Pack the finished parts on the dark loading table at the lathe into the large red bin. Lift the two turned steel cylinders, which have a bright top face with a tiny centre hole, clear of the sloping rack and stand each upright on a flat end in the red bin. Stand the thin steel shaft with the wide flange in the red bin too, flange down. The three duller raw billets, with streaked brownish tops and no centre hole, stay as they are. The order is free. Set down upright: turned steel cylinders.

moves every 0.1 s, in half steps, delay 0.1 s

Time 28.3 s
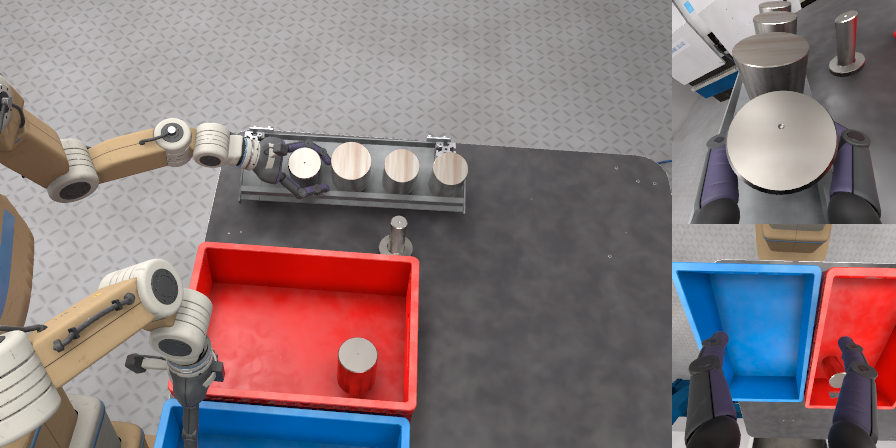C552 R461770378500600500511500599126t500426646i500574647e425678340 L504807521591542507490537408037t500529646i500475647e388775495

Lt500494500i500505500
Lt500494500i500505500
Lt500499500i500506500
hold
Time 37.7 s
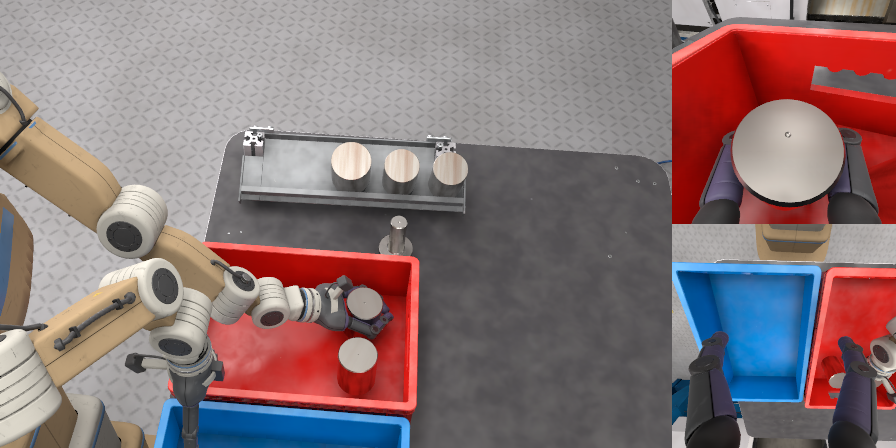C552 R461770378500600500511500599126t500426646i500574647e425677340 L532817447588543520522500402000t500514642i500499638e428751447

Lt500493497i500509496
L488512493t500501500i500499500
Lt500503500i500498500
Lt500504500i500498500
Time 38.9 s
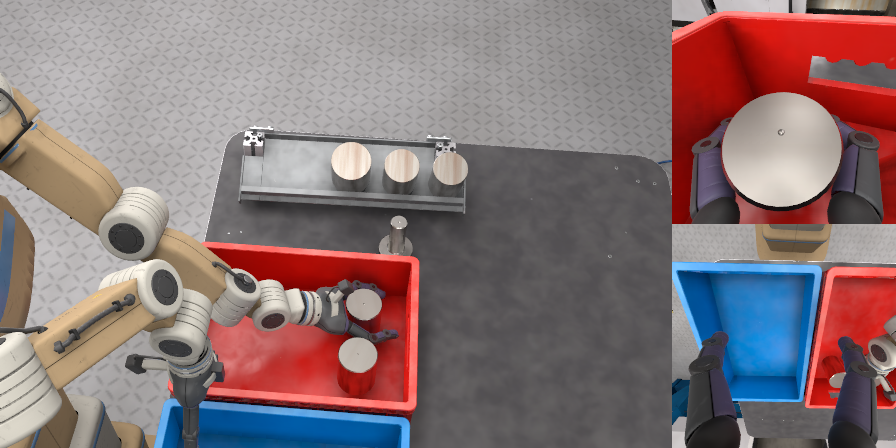C552 R461770378500600500511500599126t500426646i500574647e424678340 L532819446587545519522500402064t500539646i500459646e429751447

hold
hold
L494492503
L495488504
L495476509e473534499
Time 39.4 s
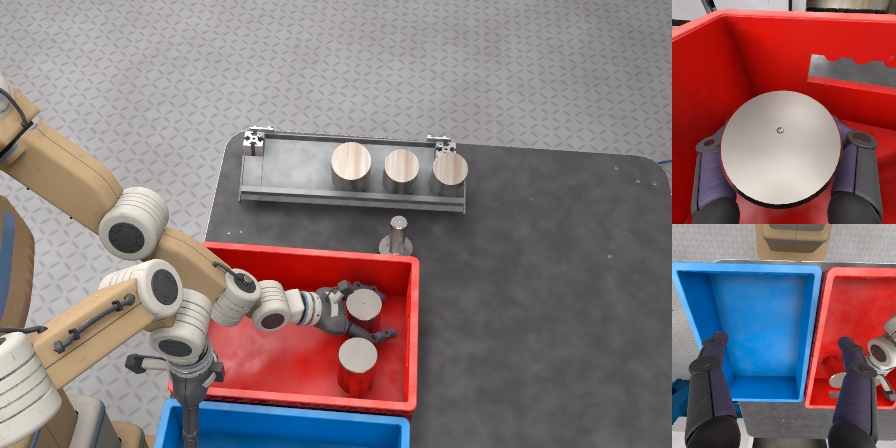C552 R461770378500600500511500599126t500426646i500574647e424678340 L532819446587545519522500402060t500538646i500462646e428751447

L493464501e455550503
L491446495e460544508
L496430500e471532512
L492418498e477526517
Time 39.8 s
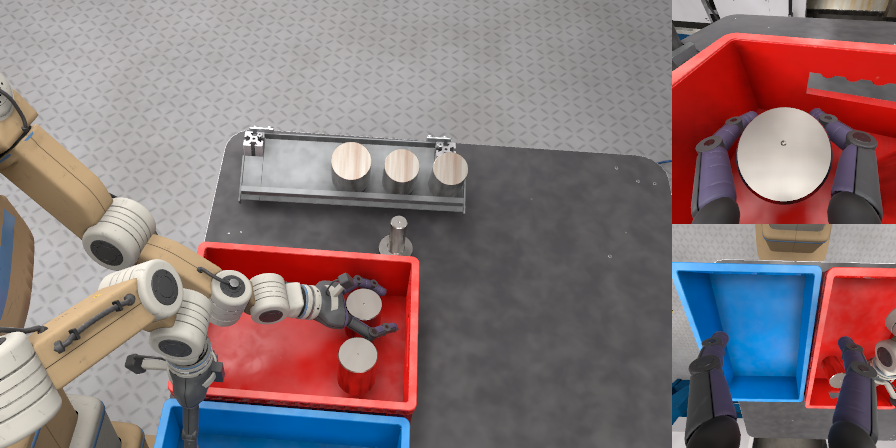C552 R461770378500600500511500599126t500426646i500574647e425678340 L531811446587546519522500402060t500538646i500462646e418762449

L482414495e480524516
L468418492e478520511
L456422493e479518514
L459438492e486512513
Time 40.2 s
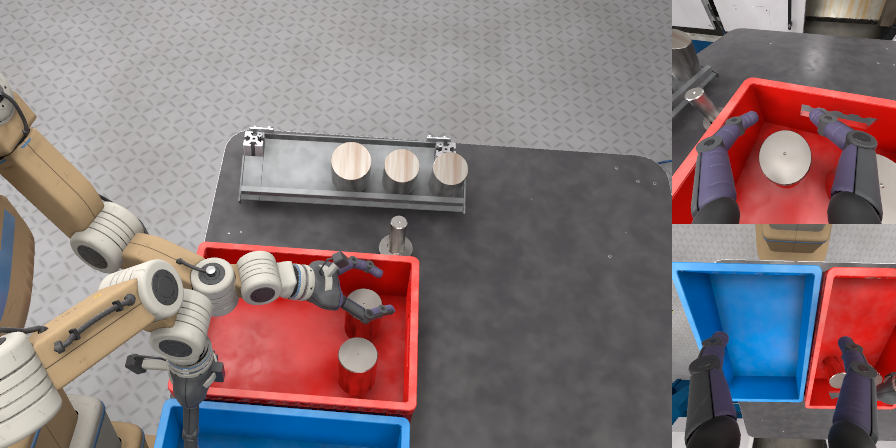C552 R461770378500600500511500599126t500426646i500574647e424678340 L526794445587546519521500402060t500538646i500462646e412768452

L469458495e495504504
L483474498
L492486498
hold
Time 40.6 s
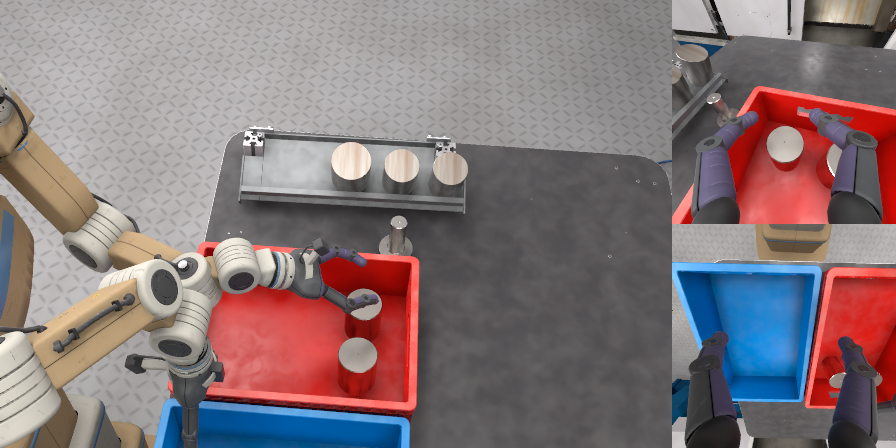C552 R461770378500600500511500599126t500426646i500574647e425678340 L521786443587546519521500402060t500538646i500462646e410769453

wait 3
L497496501
L499496502
hold
hold
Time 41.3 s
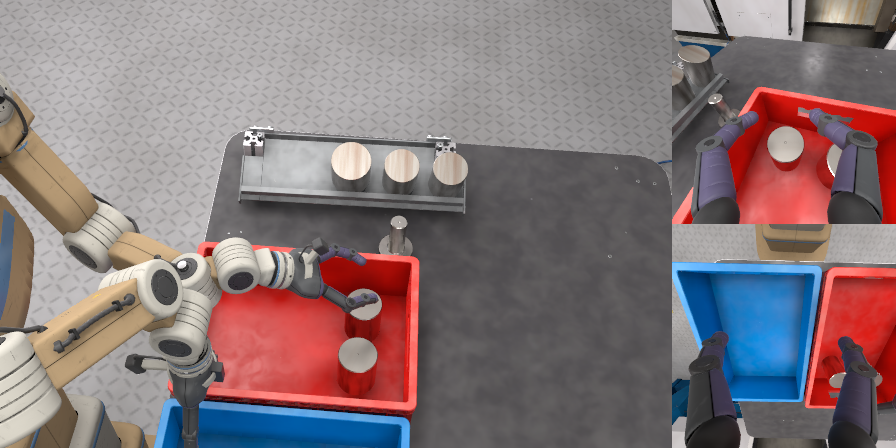C552 R461770378500600500511500599126t500426646i500574647e424678340 L521786444587545519522500402060t500538646i500462646e411769453

L498496504t500502500i500499501
L504496518500500504500t500505500i500496501
L511498535499502511500i500496500
L521498559497502514500
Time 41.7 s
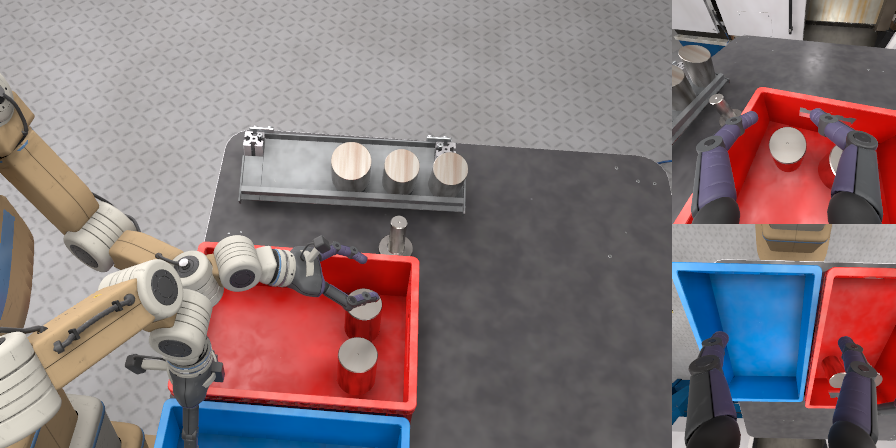C552 R461770378500600500511500599126t500426646i500574647e425678340 L522786446586548519522500402065t500541646i500460647e412769455

L529498581497502519500
L532498592495504522500
L533498595495504522500
L531498594496502520500
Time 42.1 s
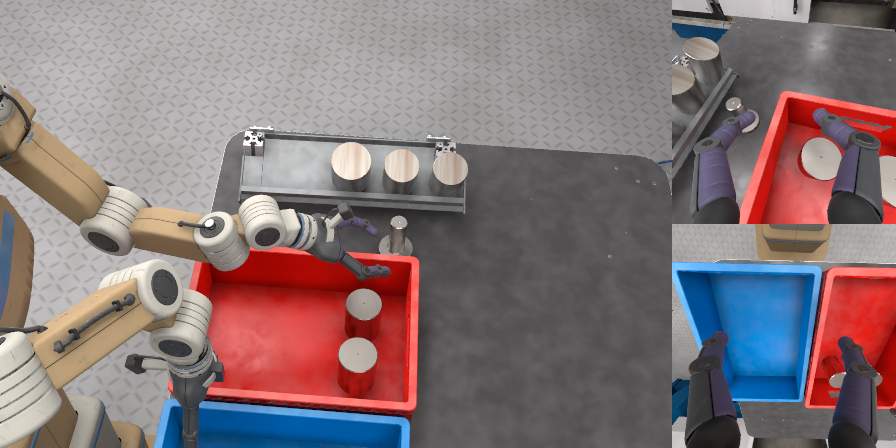C552 R461770378500600500511500599126t500426646i500574647e425678340 L529787464578560516520500402069t500543646i500458646e419765463

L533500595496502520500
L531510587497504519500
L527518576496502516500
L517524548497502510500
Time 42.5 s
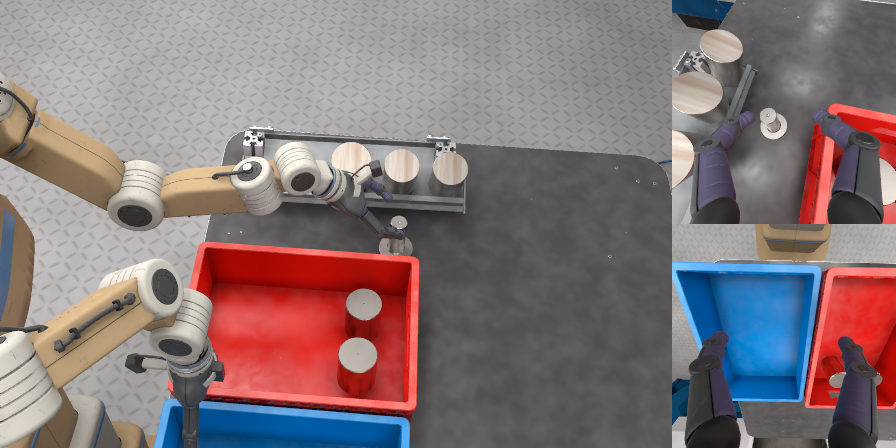C552 R461770378500600500511500599126t500426646i500574647e424678340 L536790484568572513518500402069t500543646i500458646e430755470

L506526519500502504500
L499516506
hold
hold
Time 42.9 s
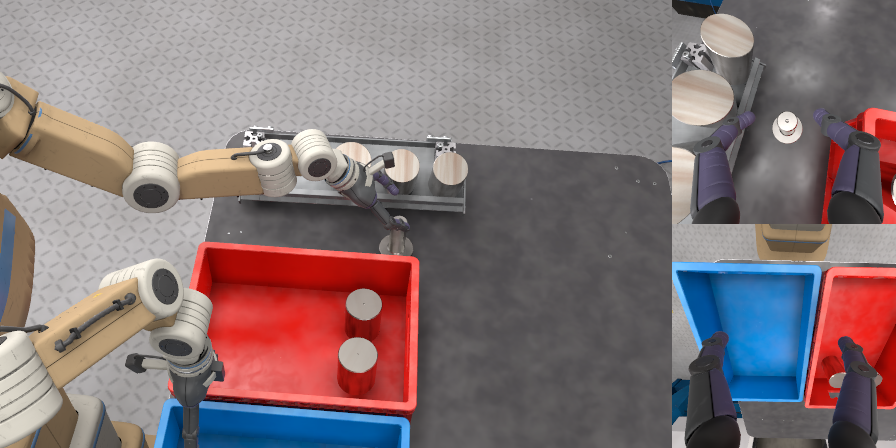C552 R461770378500600500511500599126t500426646i500574647e424677340 L538795489566574511517500401069t500543646i500458646e432752472

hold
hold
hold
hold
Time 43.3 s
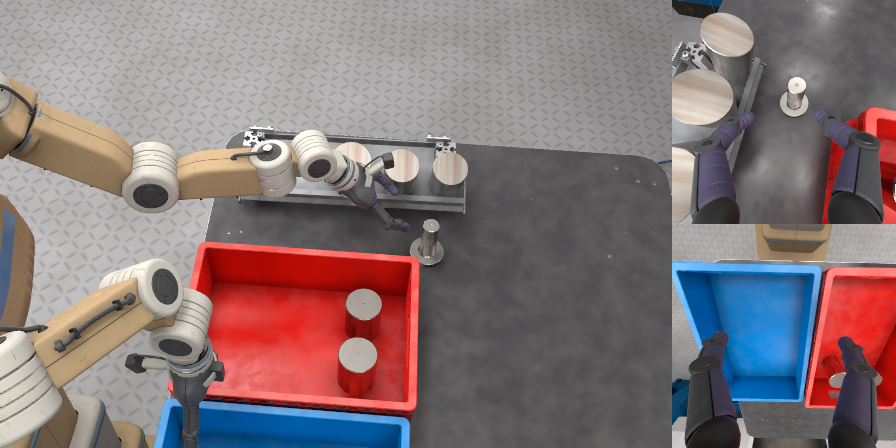C552 R461770378500600500511500599126t500426646i500574647e424678340 L538795489566574512517500401069t500543646i500458646e432752472

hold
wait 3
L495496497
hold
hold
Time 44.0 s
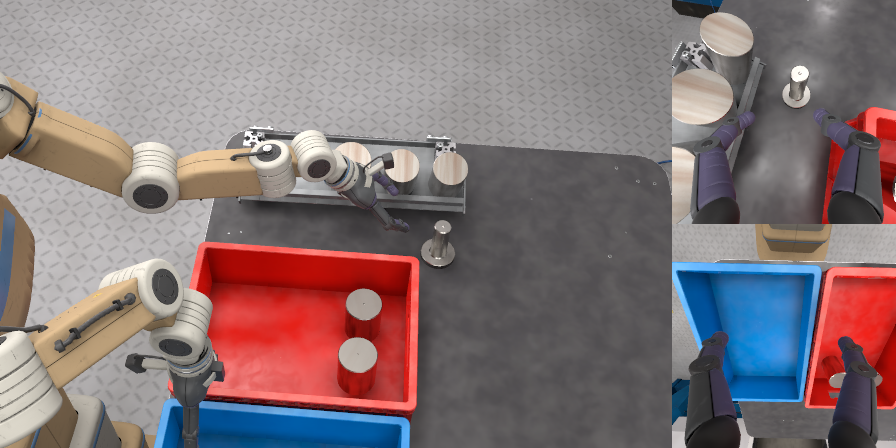C552 R461770378500600500511500599126t500426646i500574647e424678340 L538795489566574512517500401069t500543646i500458646e432753471

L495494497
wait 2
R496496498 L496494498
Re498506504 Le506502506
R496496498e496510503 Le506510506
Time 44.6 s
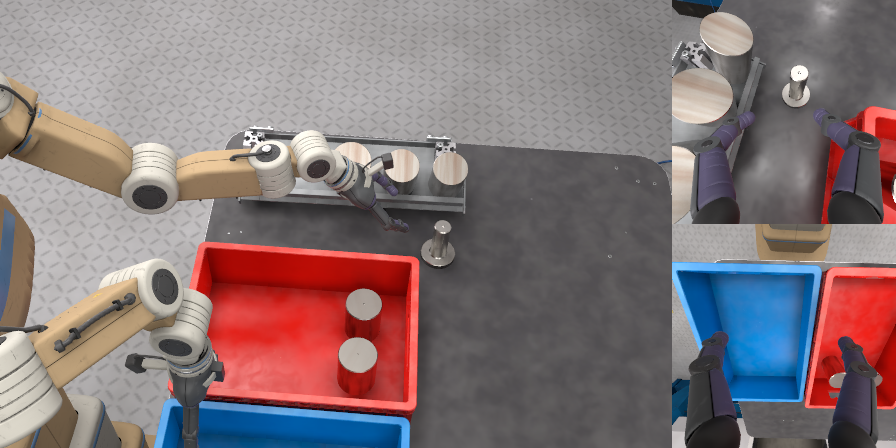C552 R461769378500600500511500599126t500426646i500574647e424678340 L538795489566574512517500401069t500543646i500458646e432753472

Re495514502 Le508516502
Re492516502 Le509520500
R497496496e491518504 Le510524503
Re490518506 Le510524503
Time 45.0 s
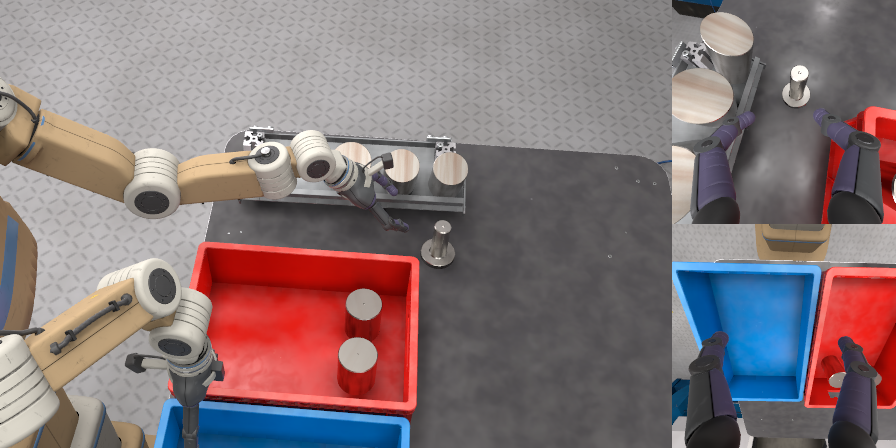C552 R461770378500600500511500599126t500426646i500574647e423679340 L538795489566574512517500401069t500543646i500458646e432758472

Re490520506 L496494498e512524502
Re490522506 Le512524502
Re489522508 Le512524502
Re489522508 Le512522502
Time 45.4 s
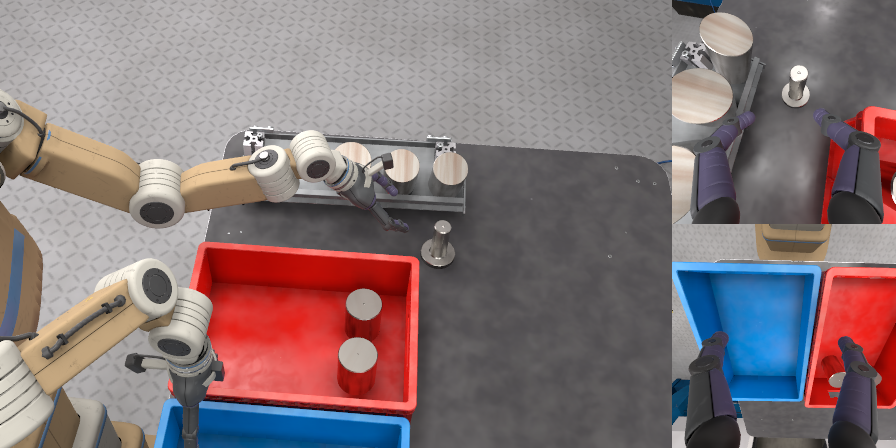C552 R461769378500600500511500599126t500426646i500574647e420684340 L538795489566574512517500401069t500543646i500458646e433766472

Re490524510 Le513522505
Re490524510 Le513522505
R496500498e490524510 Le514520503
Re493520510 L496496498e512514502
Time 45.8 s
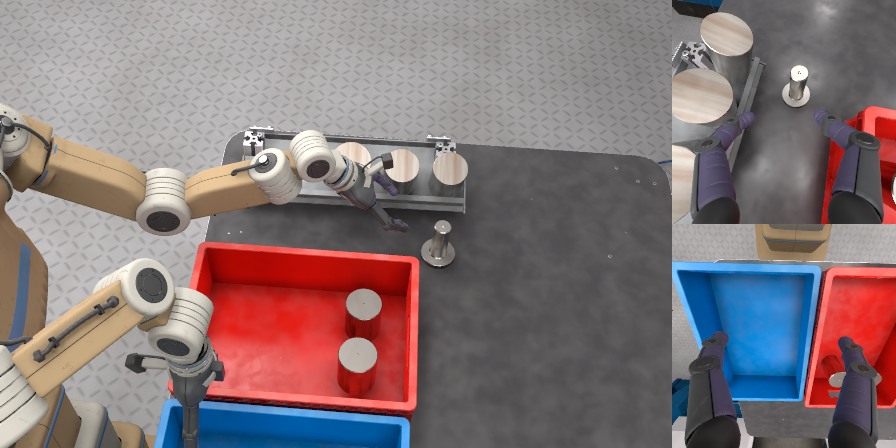C552 R461769378500600500511500599126t500426646i500574647e417688341 L538795489566574512517500401069t500543646i500458646e435772473

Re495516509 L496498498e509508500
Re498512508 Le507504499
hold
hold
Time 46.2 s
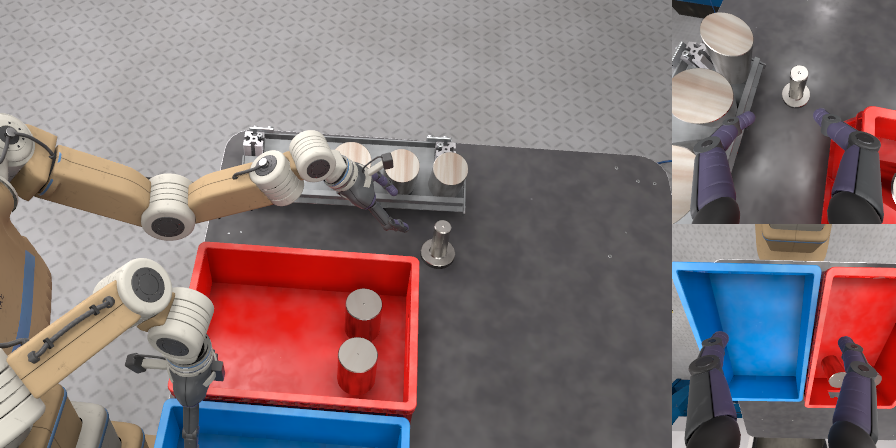C552 R461769378500600500511500599126t500426646i500574647e416690342 L538795489566574512517500401069t500543646i500458646e436774473

hold
hold
L504498497500502496500
L512500495499504488500
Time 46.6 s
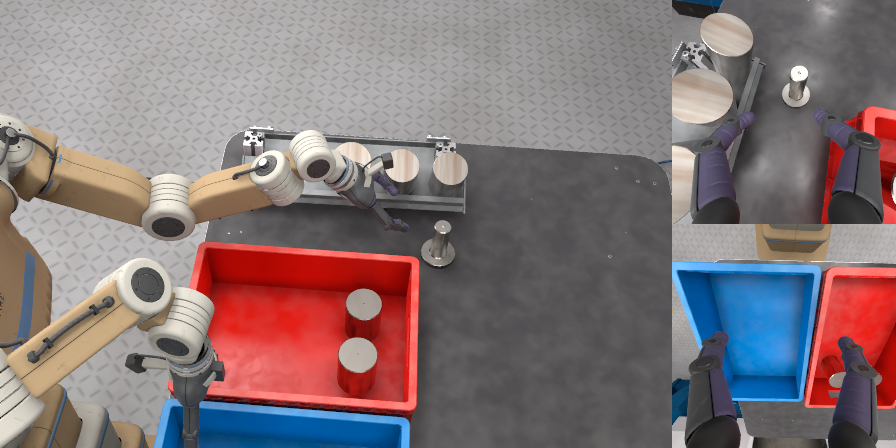C552 R461769378500600500511500599126t500426646i500574647e416690342 L539795489567573511516500401069t500543646i500458646e436774473

L520500493501508482500
L527500492501512478500
L533502493503514474500
L533502493502514471500
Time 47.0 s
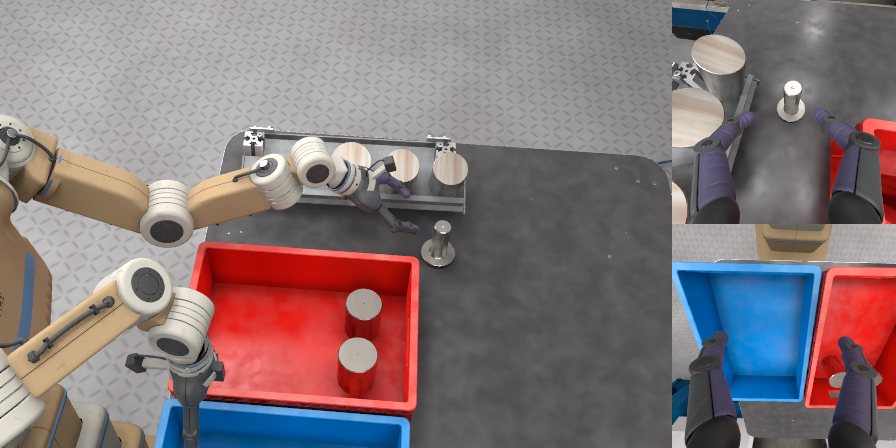C552 R461769378500600500511500599126t500426646i500574647e416690342 L545796488578562506508499400069t500543646i500458646e435776471

L532500492502512471500
L530500491503512474500
L522500493502508479500
L512500495501506485500
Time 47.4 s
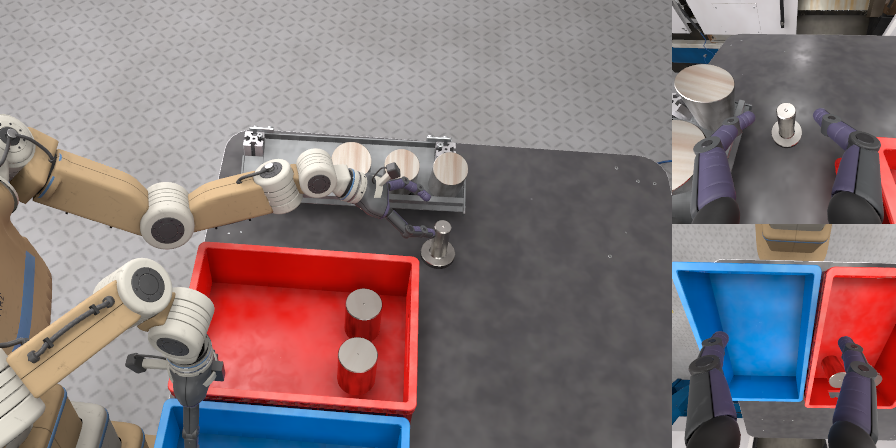C552 R461769378500600500511500599126t500426646i500574647e416690342 L553796486588547500500500400069t500543646i500458646e435776471

L505498496
hold
hold
hold
L503512499
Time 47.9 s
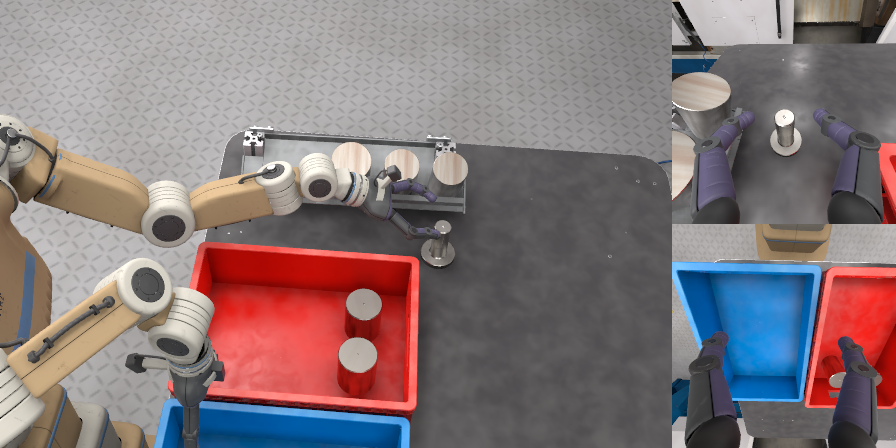C552 R461769378500600500511500599126t500426646i500574647e416690342 L554796486590545499499500400069t500543646i500458646e435776471

L511530497499500497500
L517540498
L520542497
L515536497
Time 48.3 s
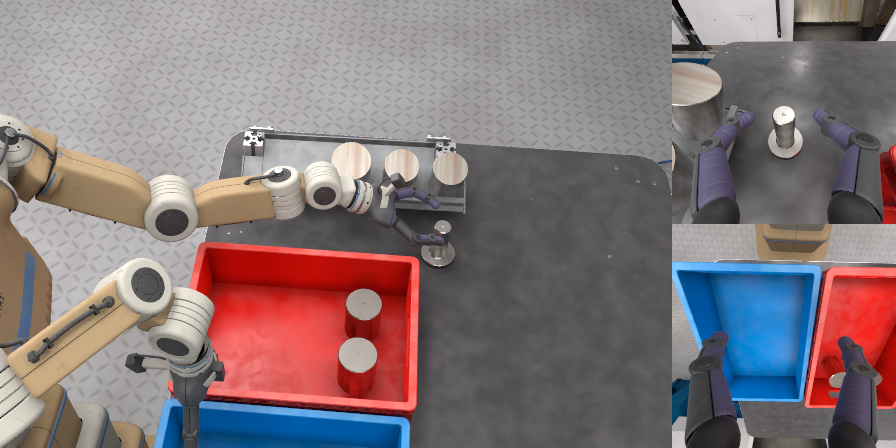C552 R461770378500600500511500599126t500426646i500574647e416690342 L558804486590544499499499400069t500543646i500458646e438770475

L504520497
hold
L490494497500502500500
hold
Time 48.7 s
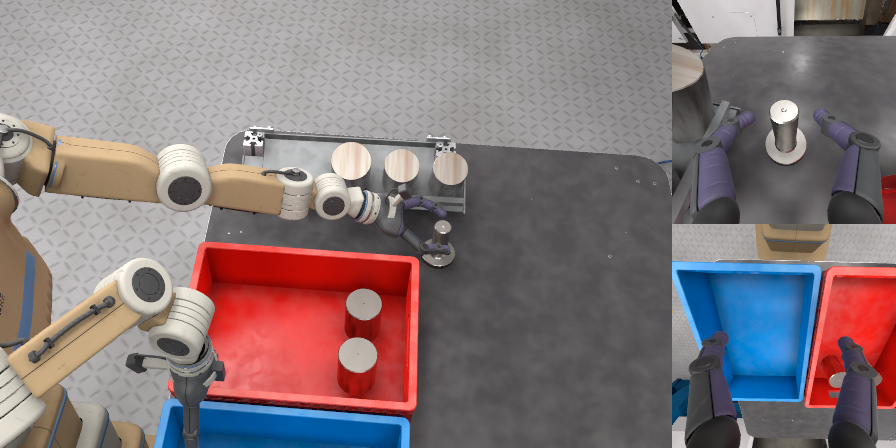C552 R461770378500600500511500599126t500426646i500574647e416690342 L560809486590543499499500400069t500543646i500458646e442760479

hold
L489498499
L488504498
L488504496
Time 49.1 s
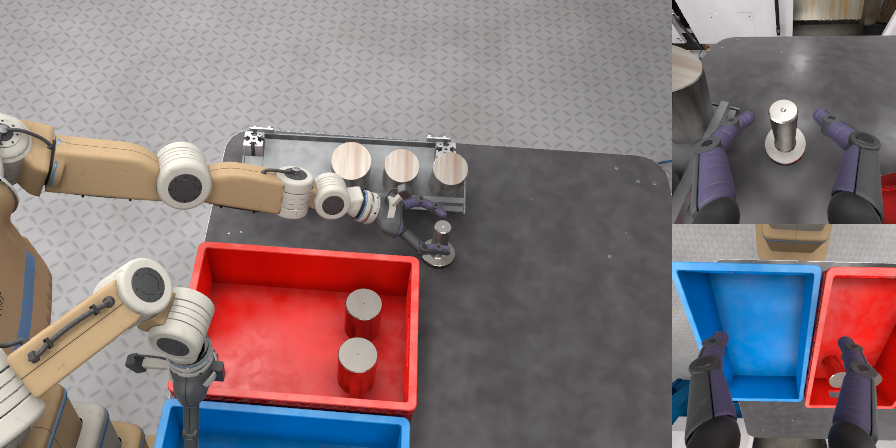C552 R461770378500600500511500599126t500426646i500574647e416690342 L560809486590543498498500400069t500543646i500458646e442760480

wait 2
L490494497
Lt500495500i500505500
hold
Lt500495500i500505500
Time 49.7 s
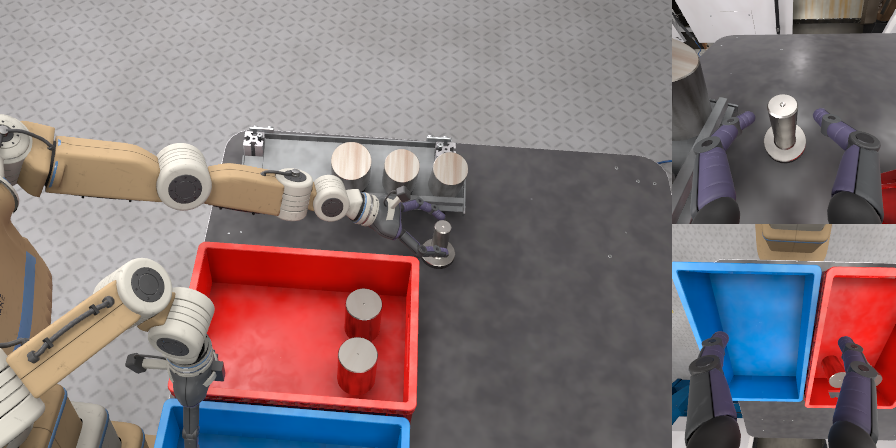C552 R461769378500600500511500599126t500426646i500574647e416690342 L560810486590543498498500400065t500541646i500459646e442761479

Lt500495500i500505500
Lt500495500i500505500
Lt500495500i500505500
Lt500495500i500505500
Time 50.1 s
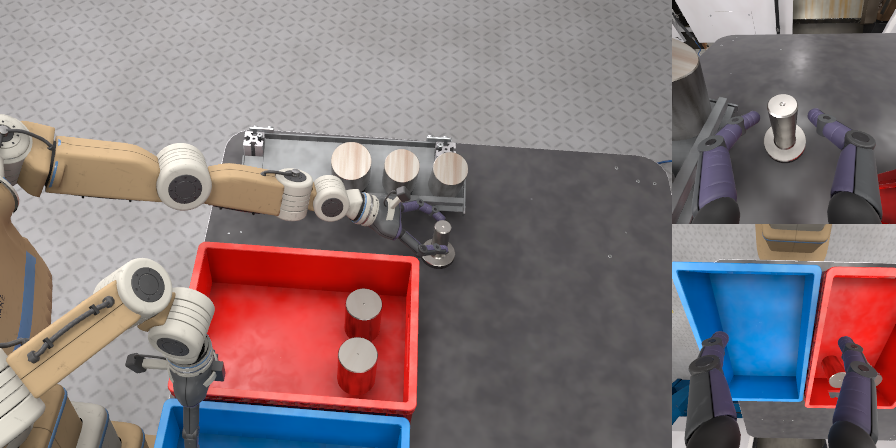C552 R461770378500600500511500599126t500426646i500574647e416690342 L560810486590543498498500400053t500535646i500465646e442761479

Lt500495500i500505500
Lt500494500i500505500
Lt500494500i500505500
Lt500494500i500505500
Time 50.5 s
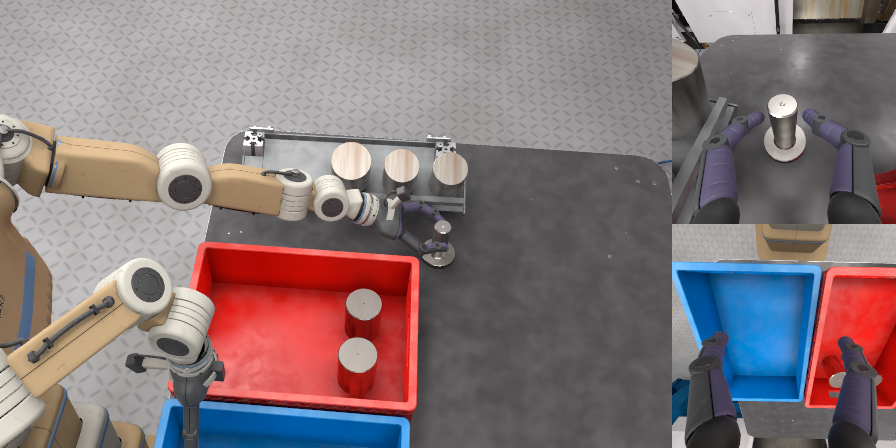C552 R461770378500600500511500599126t500426646i500574647e416690342 L560810486590543498498500400042t500528646i500470647e442761479

Lt500494500i500505500
Lt500494500i500505500
Lt500494500i500505500
Lt500499500i500505500
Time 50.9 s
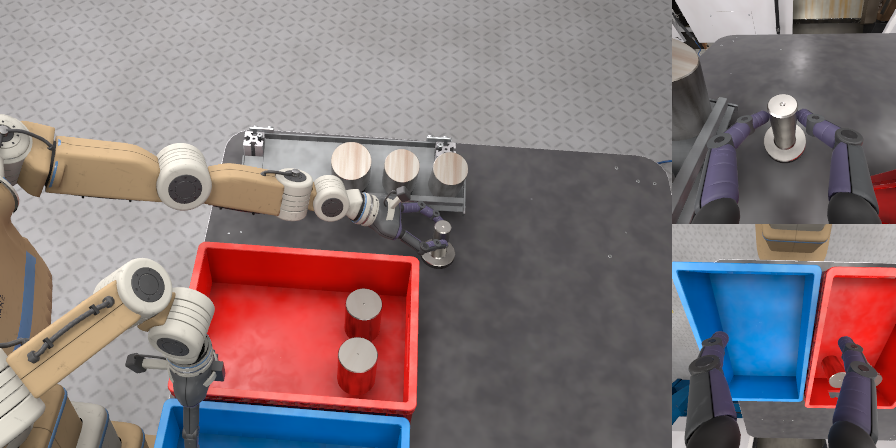C552 R461770378500600500511500599126t500426646i500574647e416690342 L560810486590543498498500400030t500522647i500476647e442761479

Lt500494498i500507498
Lt500484494i500521492
Lt500474488i500534484
Lt500472486i500537481
Li500538481
Lt500473487
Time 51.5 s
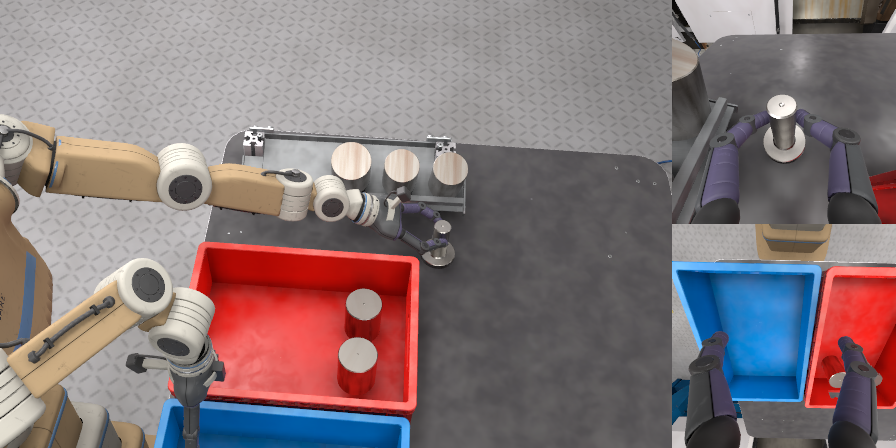C552 R461770378500600500511500599126t500426646i500574647e416690342 L560810486590543498498500400025t500519646i500478646e442761479

hold
hold
L494478499e492522489
L494460499e485540481
L488436496501500498500e478548477
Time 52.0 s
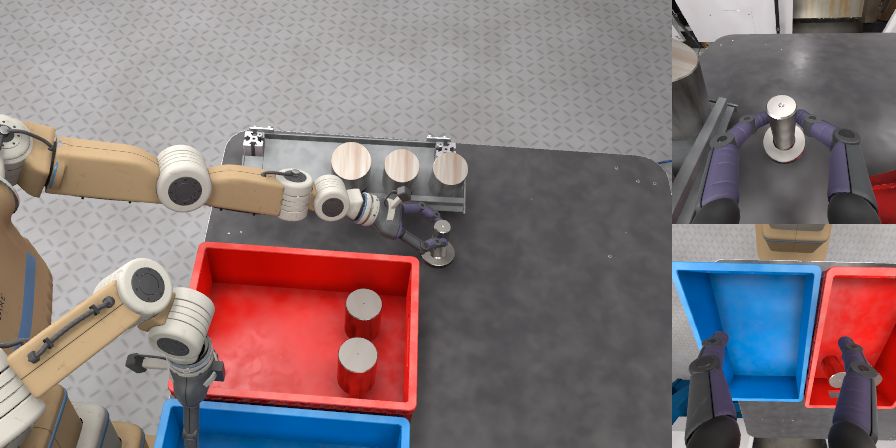C552 R461770378500600500511500599126t500426646i500574647e416690342 L560809486590544498498499400025t500519646i500478646e440766477

L480426496
L477430497
L482444499
L491466500
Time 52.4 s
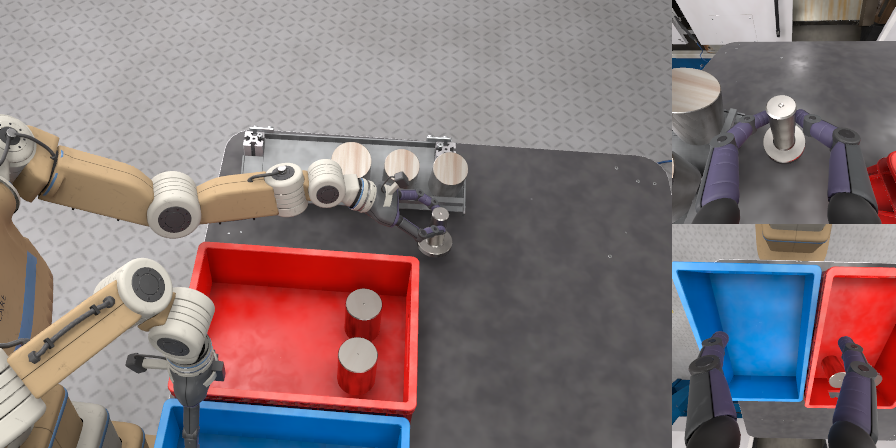C552 R461769378500600500511500599126t500426646i500574647e416690342 L556798485590544498498500400025t500519646i500478646e436774473

hold
hold
hold
L494472499
